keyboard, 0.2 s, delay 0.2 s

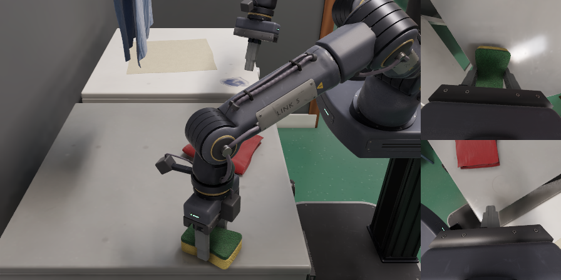R 105 465 1066, -19 91 -36, -89 0 46, 0. L 4 569 534, 0 100 0, 49 0 87, 55. Camera 590, 0 55 83, 100 0 0

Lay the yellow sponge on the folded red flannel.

R> z40 L> r23 w4 x1
